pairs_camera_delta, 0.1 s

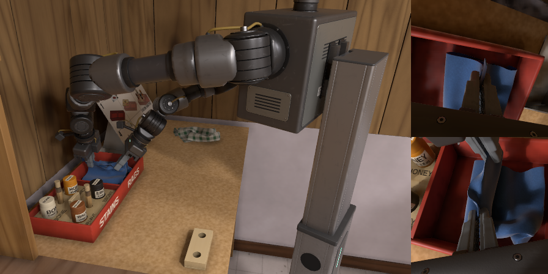R -317 105 1202, -65 74 18, -22 -41 88, 4. L -418 94 1212, -9 73 68, 18 -66 73, 3. Base. Camera 683, 3 -91 -42

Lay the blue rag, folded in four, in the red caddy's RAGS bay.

R: position x=+4 y=+7 z=+34 rotation rx=+1.2 ry=+1.7 rz=-4.1 grip=-4 | L: position x=+4 y=+8 z=+33 rotation rx=+0.3 ry=-0.2 rz=+0.2 grip=-3 | base forward=+0 left=+0 turn_left=+0.0
